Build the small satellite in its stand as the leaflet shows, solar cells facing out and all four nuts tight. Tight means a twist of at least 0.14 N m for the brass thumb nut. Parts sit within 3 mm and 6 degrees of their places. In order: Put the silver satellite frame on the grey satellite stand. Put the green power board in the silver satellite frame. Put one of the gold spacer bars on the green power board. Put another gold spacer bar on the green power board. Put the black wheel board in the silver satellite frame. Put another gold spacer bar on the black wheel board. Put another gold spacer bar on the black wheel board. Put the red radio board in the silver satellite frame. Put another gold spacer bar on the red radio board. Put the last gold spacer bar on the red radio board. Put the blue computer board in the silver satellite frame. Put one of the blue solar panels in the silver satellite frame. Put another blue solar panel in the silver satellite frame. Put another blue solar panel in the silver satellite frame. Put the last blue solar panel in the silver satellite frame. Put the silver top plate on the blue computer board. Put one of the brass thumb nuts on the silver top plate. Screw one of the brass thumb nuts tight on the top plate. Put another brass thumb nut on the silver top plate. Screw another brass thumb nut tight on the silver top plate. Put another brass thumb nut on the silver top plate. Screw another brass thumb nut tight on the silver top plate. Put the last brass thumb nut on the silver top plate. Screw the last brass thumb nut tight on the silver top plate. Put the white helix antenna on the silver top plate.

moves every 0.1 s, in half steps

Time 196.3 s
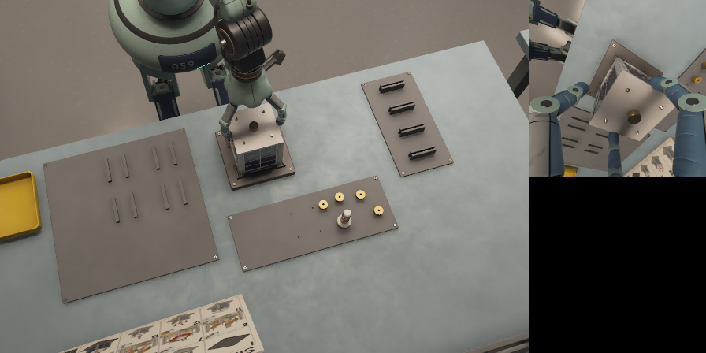C566 R492755398502600492529492405101t500445648i556525647m446523647e460629454

R498508502
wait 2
R500500500
hold
Rt500498500i484494501m515495500
Rt500489501i494500503m504501503
Rt500481500i509509502m489510502
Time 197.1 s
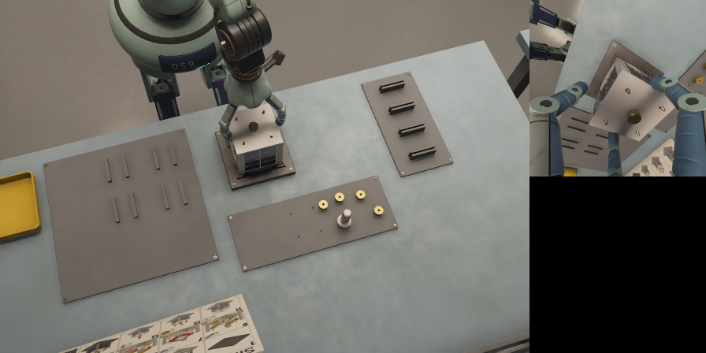C566 R492756398502600491529491405104t500442649i557525647m445523647e460629453

Rt500479499i515513500m484514500
Rt500486498i516514497m484517497
Rt500490498i507509498m492510498
Ri501504499m498505499
Rt500498499
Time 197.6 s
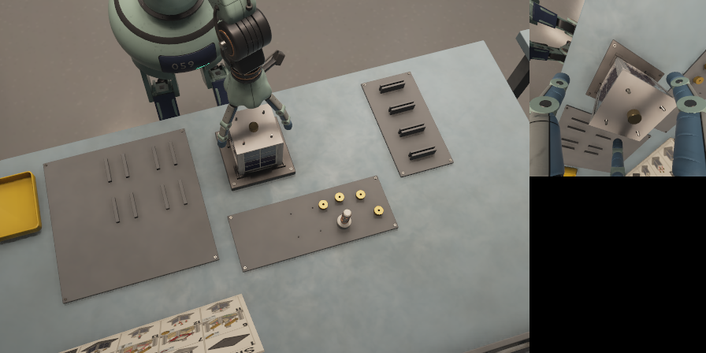C566 R492756398502600492529491405142t500418647i571541647m429541647e460630453

hold
Rt500501500
R500496500
R500484500
R500472500
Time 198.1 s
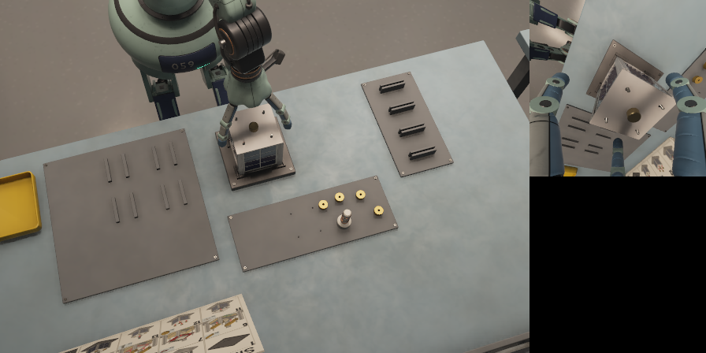C566 R492754398502600492529491405142t500418647i571540647m430541647e459629454

R500464500
R500466500
R500482500
R500496500
hold
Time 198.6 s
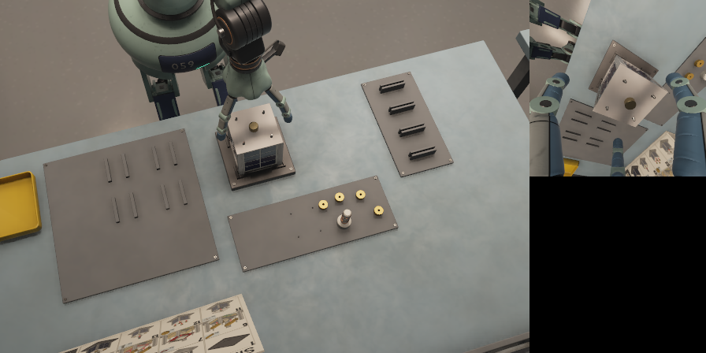C566 R492748398502600492529491405142t500418647i571540647m429541647e457628458

hold
R511486494500492502500t500509500i492496500m508495500
R528474485502480502500t500512500i490494500m510494500
R553478472501458504500t500511499i490495499m509495499
R576490459503436505500t500508499i491495499m508495499
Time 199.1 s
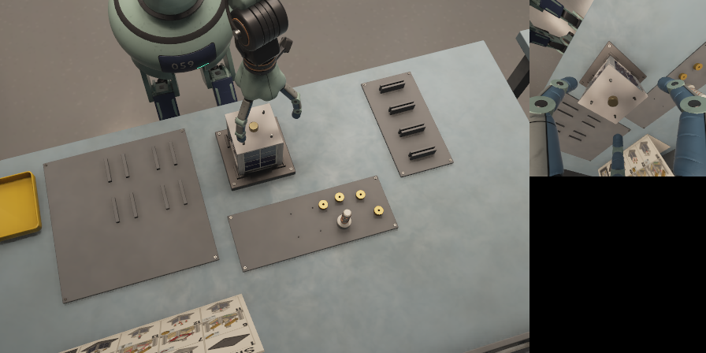C566 R501744393501600493551493414122t500431647i560535647m440535647e459628456

R593500448503416505500t500506500i490494500m509495500
R602506442503406505500t500505500i489494500m510494500
R611514439503402505500t500505500i489494500m510494500
R613522440503402505500t500507500i490494500m510494500
R608534441502402502500t500508500i490494500m510494500
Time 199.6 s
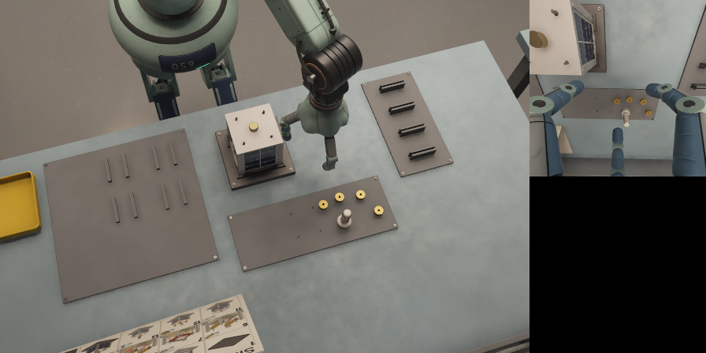C566 R530747377500600498599500487093t500440647i544526647m454526647e477641438

R602544442502408500500t500509500i490494500m510494500
R591556447502416500500t500509500i490494500m510494500
R579568455502426500500t500509500i490494500m510494500
R560572468500444498500t500508500i490494500m511494500
R541572480500464498500t500512500i490494500m511494500
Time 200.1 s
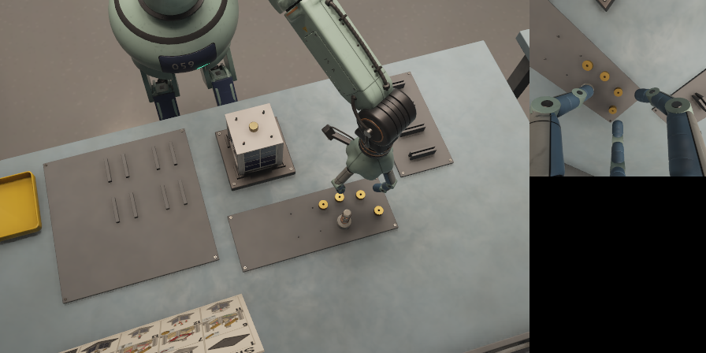C566 R551764365499600501585500552061t500454647i530517647m469518647e496664423

R520560492498482498500t500512500i490494500m511494500
R509548498498494498500t500512500i496497500m505497500
R502526498t500512500i495497500m505497500
Rt500512500
Rt500502499i494497498m506496498
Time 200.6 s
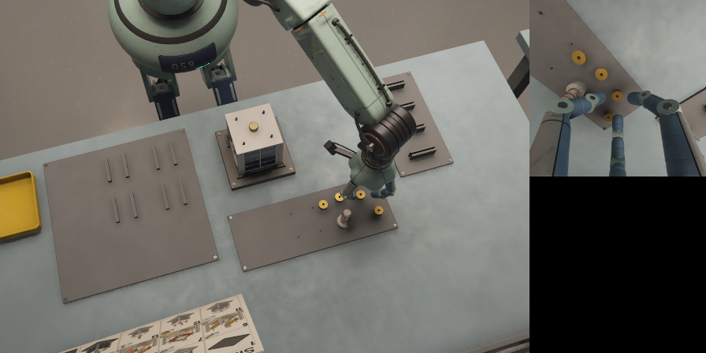C566 R553773365500600500583500556035t500473647i521512647m478513647e499671420

Rt500504500i499500500m501499500
R498504500t500504499i496498498m505497498
R498520500t500504501i502501501m499501501
R498536498t500503499i496498499m504498498
R500540498t500500501i502501501m498502501
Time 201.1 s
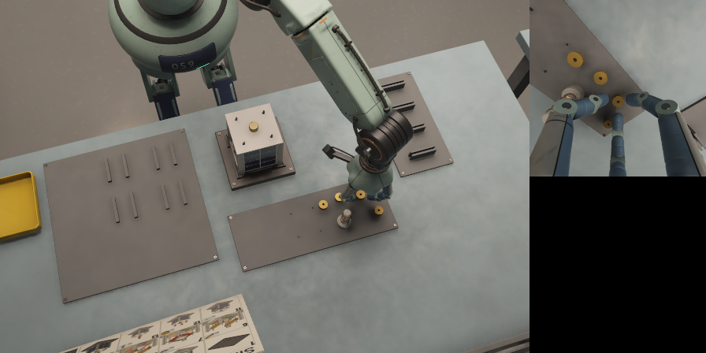C566 R553778364500600500583500556027t500477646i518511646m482510646e500673420

R502532498498500500500
R500518500
R500506500
Rm499500500
Rt500500499
Rt500506499i496498500m504497500
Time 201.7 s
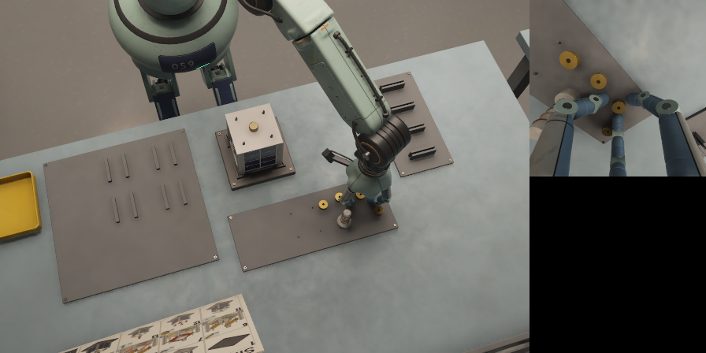C566 R553781364500600499583500556031t500477647i520512646m480512647e500675419

hold
Rt500504500i496498500
Rt500504500i496498500m505497500
R500502498t500504500i496498500
Ri496498500m504497500
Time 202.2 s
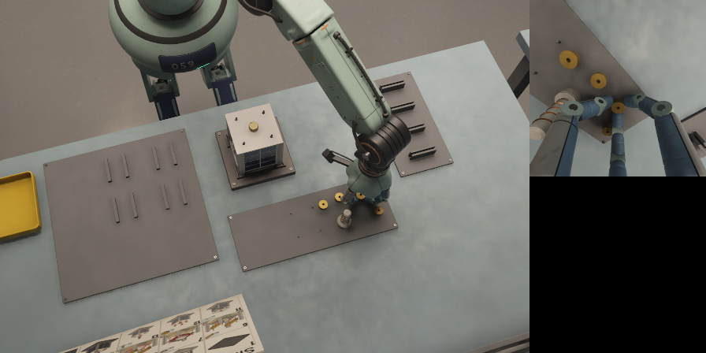C566 R553781364500600500583500556017t500484646i515509647m486509647e500676419

R500502500t500499500i500499500m502499500
Rt500503498i495497497m506496497
Rt500508496i489494494m511493494
R500500500t500512494i485492491m515491491
R498482500i486492492m514492492
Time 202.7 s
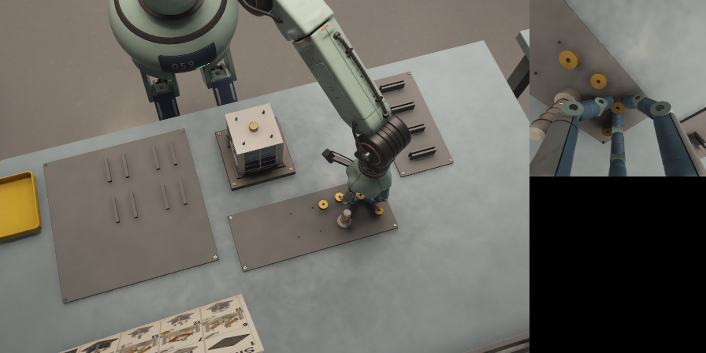C566 R553781364500600500583500556014t500485646i513508645m488507646e500676419

R496460499500498500500t500511495i487492493
R484434507500486500500m513492492
R468416518500470500500
R443412529500452500500
R420420539502434502500
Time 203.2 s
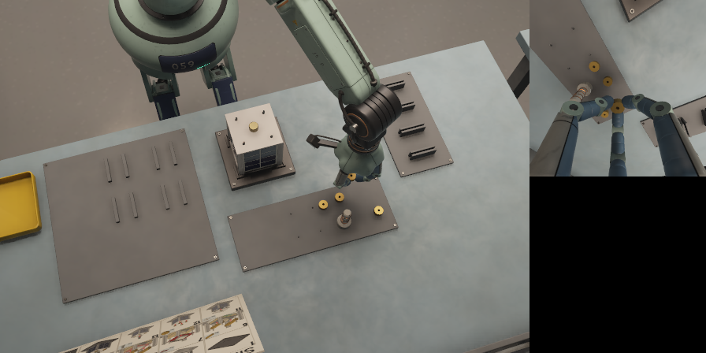C566 R543761369501600499564500577014t500485646i513508646m488507646e493660425

R405426544502424502500
R398432546502420500500
R396446546502418500500
R393456543502418502500
R404476539502428502500
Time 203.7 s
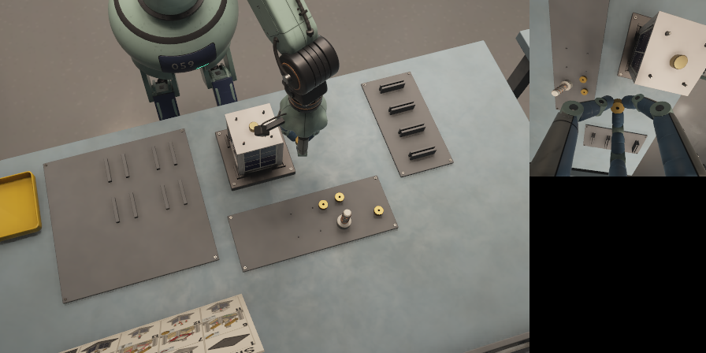C566 R516746381501600500494500600014t500485646i513508646m488507646e473639439

R419492536502436502500
R444506525500454502500
R462512515500470502500i488491493m512491493
R482508507502486502500
R494502501
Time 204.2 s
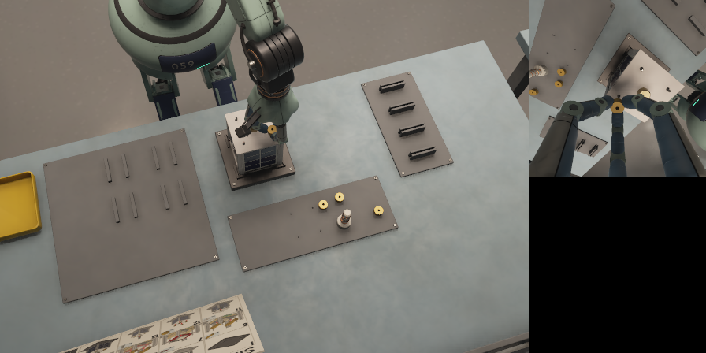C566 R504747387500600500463500593014t500485646i513507646m488507646e466634445

hold
R500500500
hold
R500506502
R500510502
R498510502
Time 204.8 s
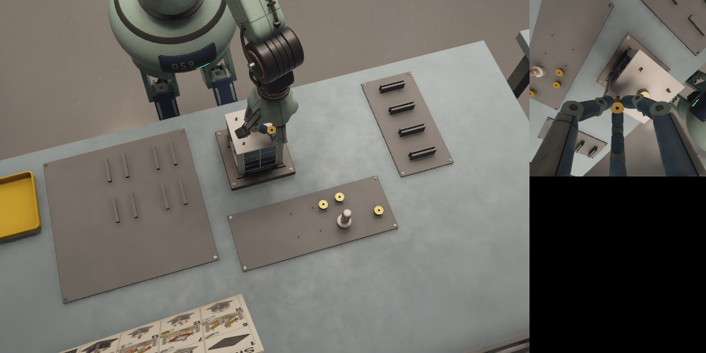C566 R504748387500600500463499593014t500485646i513507646m488507646e466634445

R498506500
R500508500
R502510500
R500510500t500512494i489491493
R500508500
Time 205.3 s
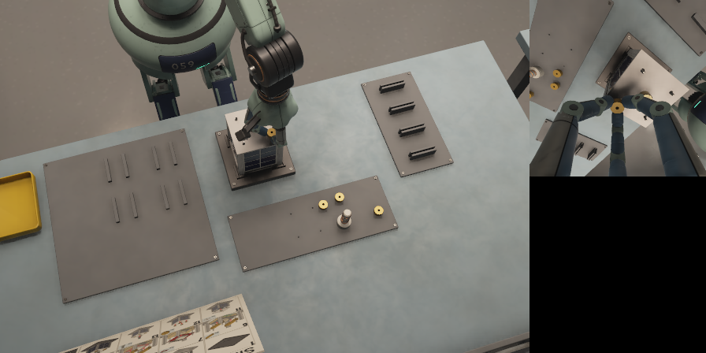C566 R504751387500600500463499593014t500485646i513507646m488507646e467635444

R500508502
R500508500
hold
R500502500m511490493
hold
hold
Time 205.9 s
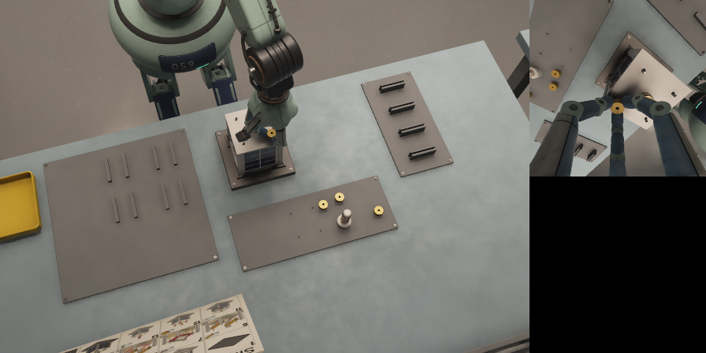C566 R504752387500600500463500593014t500485646i513507646m487507646e467635443

R500502500500514500500
R498502500500536500500
R498502500500568500500
R498502500500596500500
R498502500500606500500
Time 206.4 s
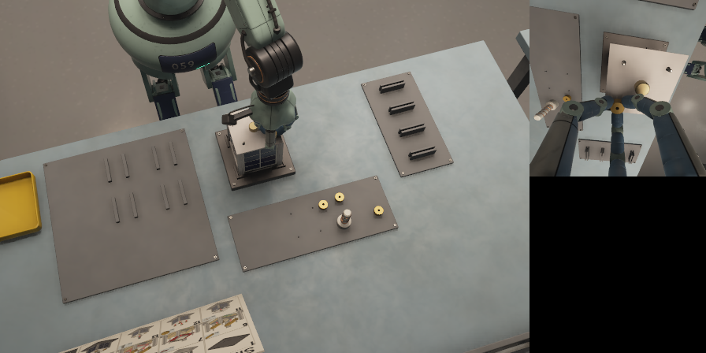C566 R504752387500600500520500598014t500485646i513507645m487507646e467635443

R498502500500608500500
R498502500500612500500
R498502500502612500500
R498502500502612500500
R498504502500608500500
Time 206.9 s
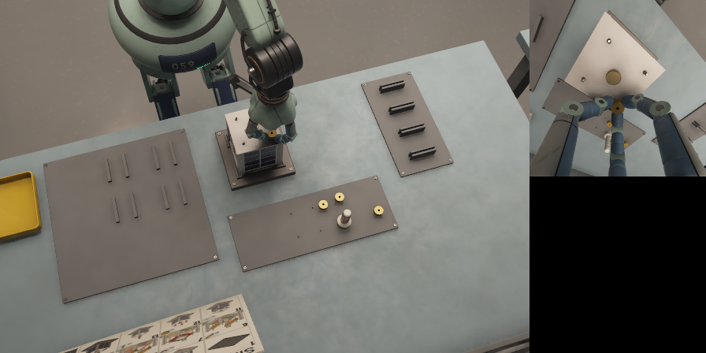C566 R504752387500600500595500532014t500485646i513507646m487507646e467635443

R498504502500610500500
R498502502502610500500
R498502502502610500500i490491494
R498502502502610500500
R498502502500608500500
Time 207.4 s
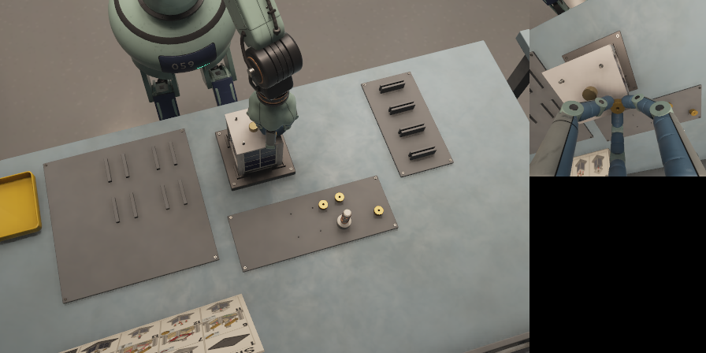C566 R504752386500600500576500435014t500485646i513507646m487507646e467635443

R500502502500612500500
R500502502502610500500
R500502502502610500500
R500502502500610500500
R502502502500612500500
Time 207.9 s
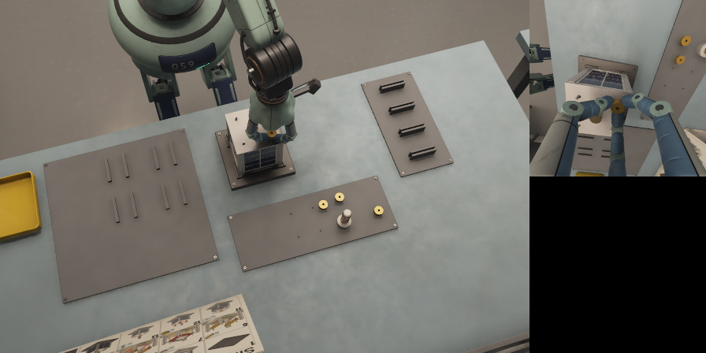C566 R504752387500600500483500402014t500485646i514507646m487507646e467635443

R502502502500612500500
R500502500500610500500
R502502500500610500500
R502502502500610500500
R502502502500612500500
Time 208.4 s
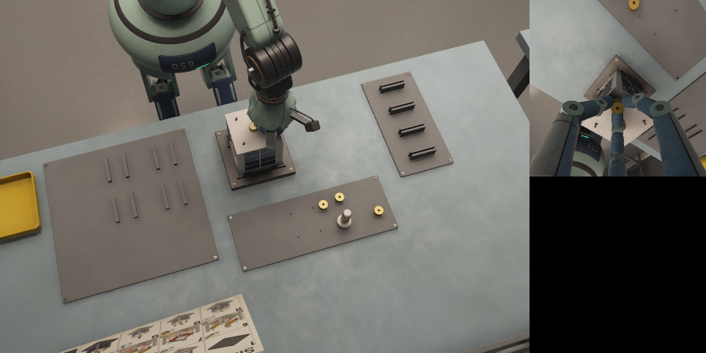C566 R504752387500600500406500465014t500485646i514507646m487507646e467635443

R502502500500610500500
R502502500500612500500
R500502498500608500500
R500502498500602500500
R500502500500590500500
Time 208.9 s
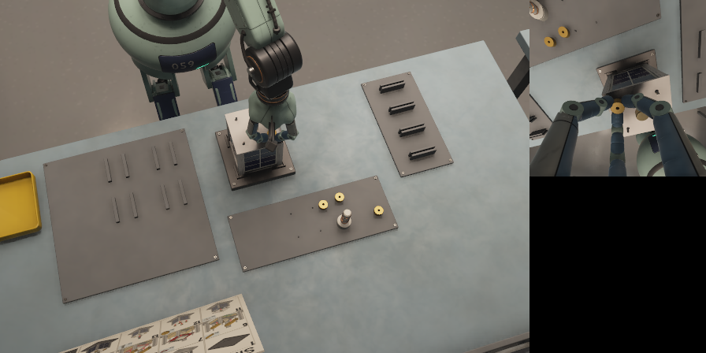C566 R504752387500600500420500560014t500485646i514507646m487507646e467635443

R500502500500556500500
hold
R500502498500504500500
hold
hold
R500502500500498500500t500509496i491494495m508492495
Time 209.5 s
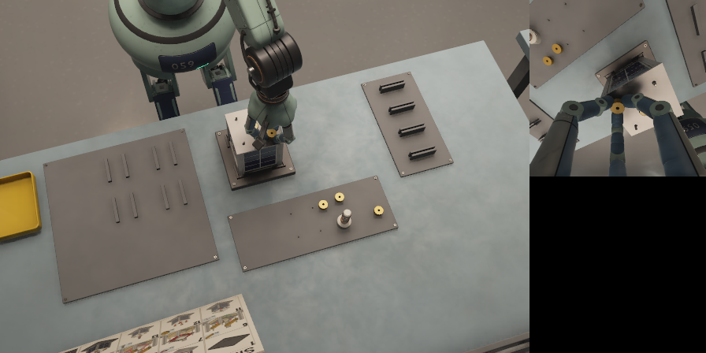C566 R504752387500600500431500572014t500485646i514507646m487507646e467635443

R500502500500494500500t500503499i497498499m503497499
R498498500500484500500t500499500i501500500m499501500
R498492500500468500500t500497500i503501500m497502500
R500490500500434500500i503501500
R500490500500402500500
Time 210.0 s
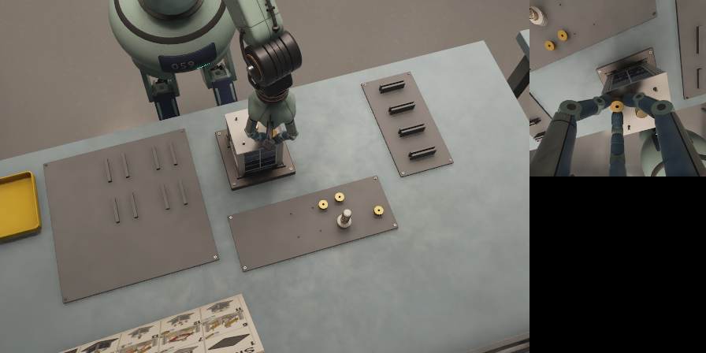C566 R504751387500600500413500549020t500482646i516508646m485508646e466634444

R500494500500390500500
R500496500500386500500
R500498500500388500500t500499500i500501500m498501500
R500498498500386500500
R500498498500386500500t500498500i501502500m498502500
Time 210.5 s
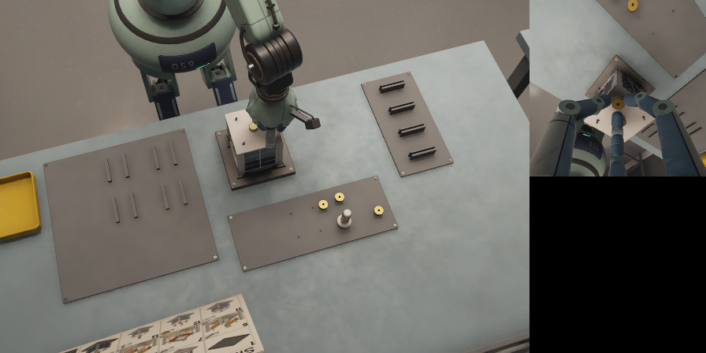C566 R504750387500600500415500447022t500481646i517509646m483509646e466634445

R500500500500388500500
R500500500500386500500
R500500500500388500500
R500500500500388500500
R500500502500386500500
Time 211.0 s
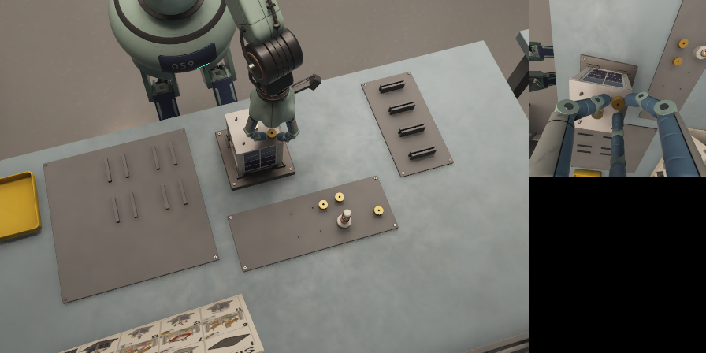C566 R504750387500600500507500400025t500479646i518510646m482511646e466634445

R500500502500388500500
R500500500500386500500
R500500500500386500500
R498500500500386500500
R498500500500386500500
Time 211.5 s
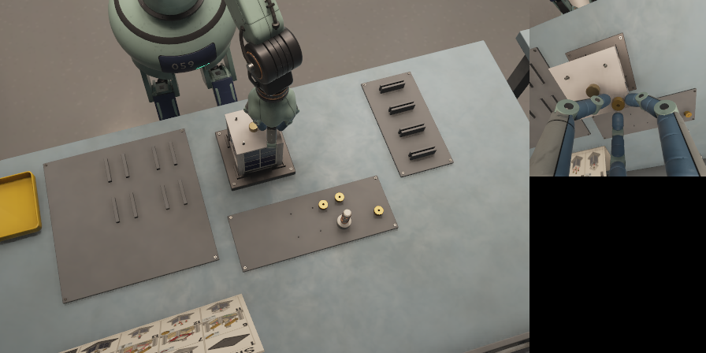C566 R504750387500600500591500458025t500479646i518510646m482511646e466634445

R500500500500386500500
R502500500500386500500
R500500500500388500500
R500500500500386500500
R500500500500386500500
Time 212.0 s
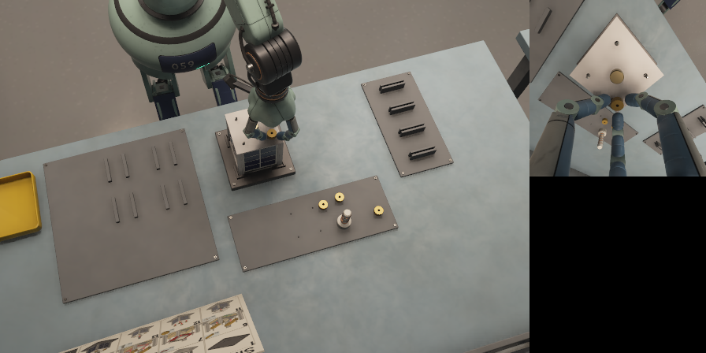C566 R504750387500600500580499561025t500479646i518510646m482511646e466634445

R500500500500388500500
R500500500500388500500
R502502500498386500500
R502508500498390500500
R500510502500414500500
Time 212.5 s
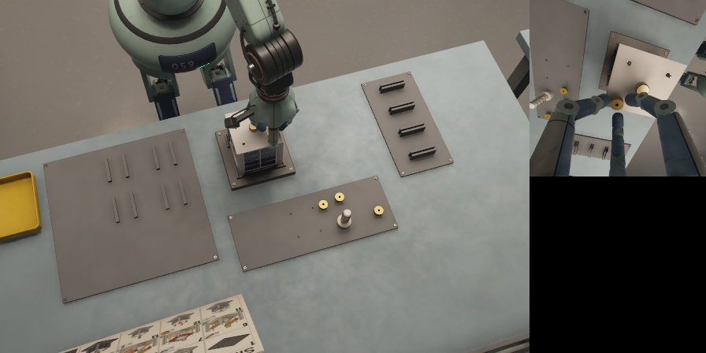C566 R504750387500600500486500599025t500479646i518510646m482511646e466634444

R500510500500442500500
R500506500500472500500
R500502500
hold
hold
R498500500500502500500t500504500i496498500m503498500
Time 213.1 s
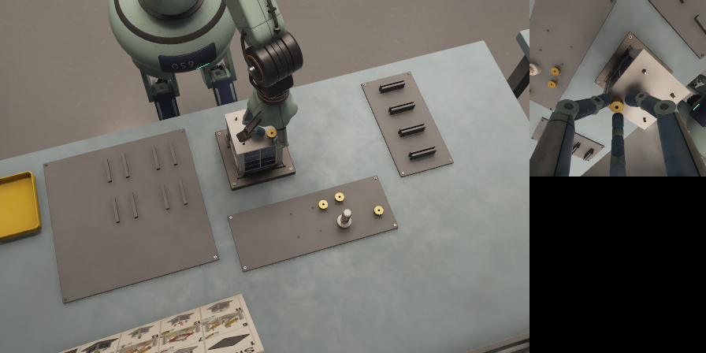C566 R504752387500600500460500592025t500479646i518510646m482511646e467635444

R498500500500504500500
R500500500500506500500m503498500
R500500500500510500500t500498500i496498500m504498500
R500502500500520500500
R500502500500534500500t500503499i497498499m502499499
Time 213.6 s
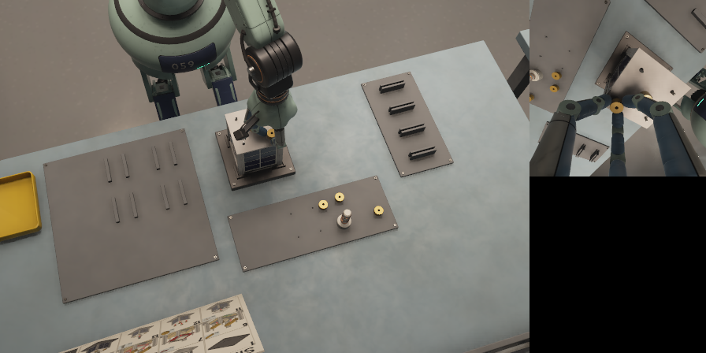C566 R504752387500600500469500595018t500480646i514508647m486508646e467635444

R500500500500564500500t500507498i494496496m506497497
R502500498500592500500t500511496i489494493m510494494
R502500498500606500500t500510496i488494493m511492493
R500500500500610500500t500510496i487493493m511491493
R500500500500608500500
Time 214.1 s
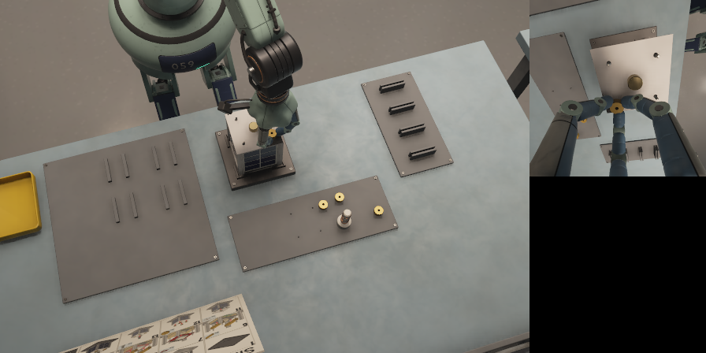C566 R504752387500600500549500587013t500484646i512507645m489509645e467635444

R500500500500610500500t500510495
R500498500500608500500m510490493
R500498500500608500500
R498498500502610500500
R498498502502610500500
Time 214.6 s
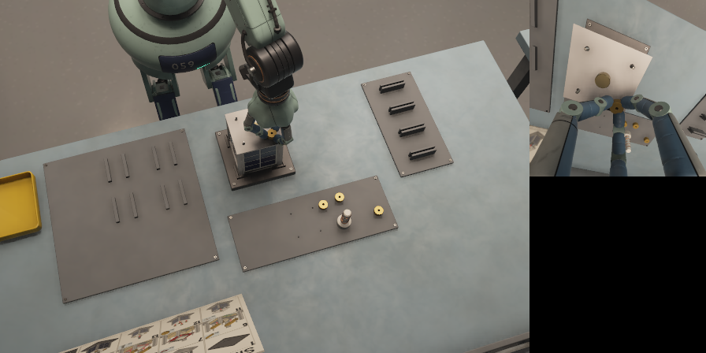C566 R504752387500600500600500501013t500484646i512507645m488509645e467635444

R498498502500608500500
R498500502500610500500
R498500502500610500500
R498498502500608500500
R497498504500608500500
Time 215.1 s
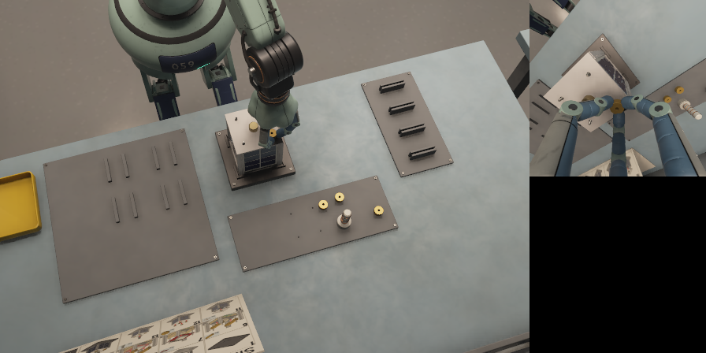C566 R504752387500600500552500414013t500485645i512507646m488509645e467635444

R497500504502610500500
R497500504502608500500
R498498502500610500500
R497498504500608500500
R497500504500608500500
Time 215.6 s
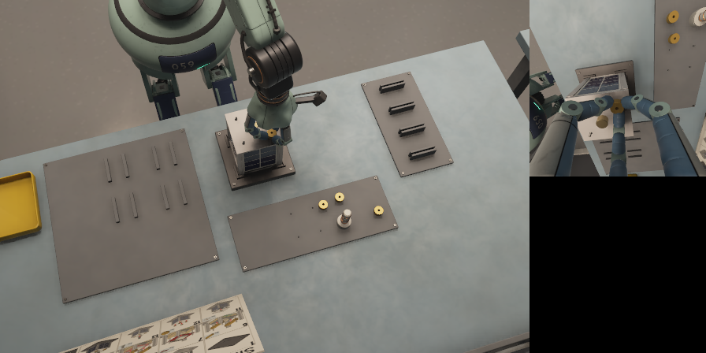C566 R504752387500600500452500412013t500484645i512507646m489509645e467635444

R499498504500608500500
R501498504500610500500
R502498502500610500500
R500498502500610500500
R502498502500608500500i488494492m509489493
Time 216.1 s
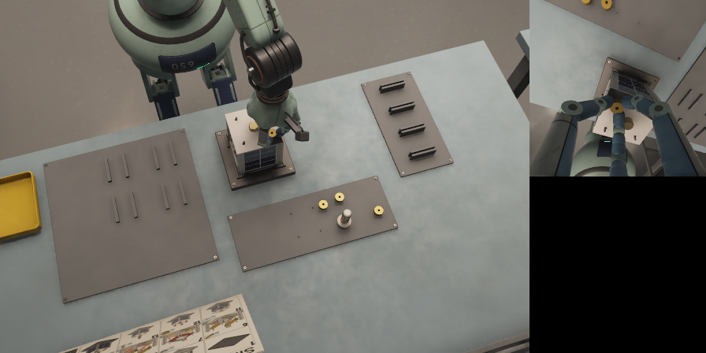C566 R504752387500600500400500497013t500484645i512507646m489509645e467635444

R502498502502606500500
R502498502500604500500
R502498502500592500500
R502496502500554500500
R502496500500518500500
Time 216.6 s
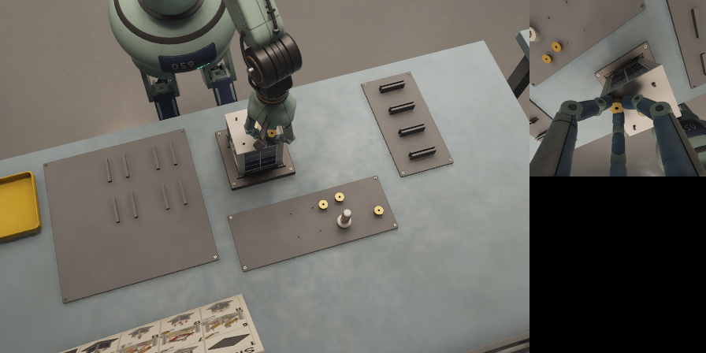C566 R504752387500600500430500572013t500484646i512507645m488508645e467635444

Ri489494494
hold
Rt500508497i491495496m507492496
R502498500500498500500t500503499i497498499m502497499
R502496498500494500500t500499500i501500500m499500500
R502494498500482500500t500498500i502501500m498501500
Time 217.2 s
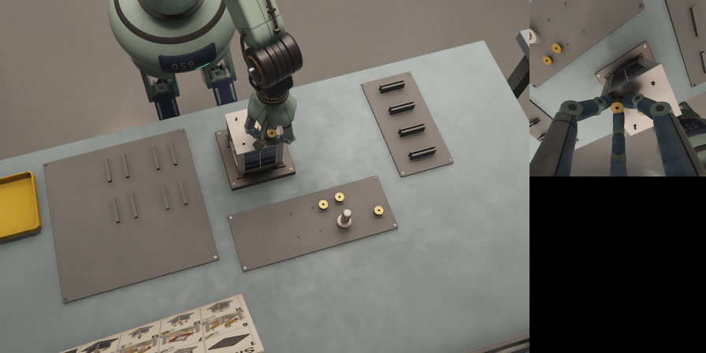C566 R504752387500600500429500570017t500483646i514509646m487509646e467635443

R502492500500466500500i501501499
R500492500500434500500i500500499
R500492500500402500500
R500494500500390500500
R500496502500386500500t500499500i501500500m498501500
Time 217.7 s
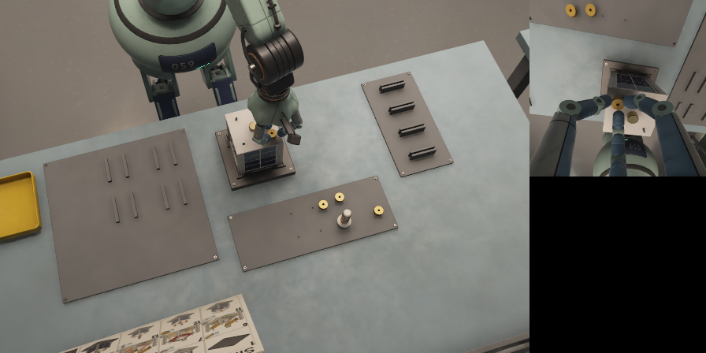C566 R504750387500600500400500499019t500482646i514509645m486509646e466634444

R500498502500388500500i502501501m497501501
R500500500500388500500t500498501i503501501
R500500500500388500500m498500501
R500500500502386500500m498500500
R500500500502386500500
